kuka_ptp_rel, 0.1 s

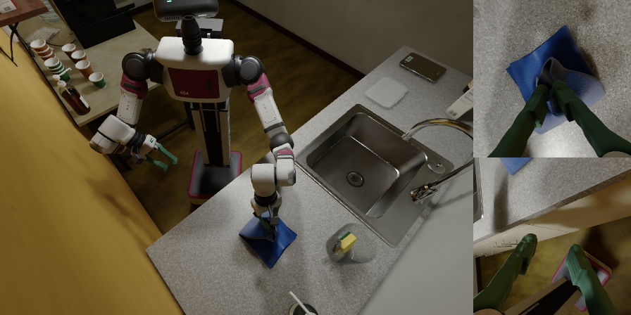R joints 37 21 114 -111 111 41, 400 -68 1076, 14 65 -75, 22 -76 -61, 38. L joints 48 34 82 -159 110 34, 577 297 1035, 36 19 -91, 50 -87 1, 4. Torso joints 793. Camera 786 197 1791, -51 -3 -86, -7 100 1

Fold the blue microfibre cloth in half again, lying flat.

L: PTP_REL {A1 -0.03, A2 0.05, A3 0.07, A4 0.06, A5 0.04, A6 0.02}
L: GRIP(0.0)
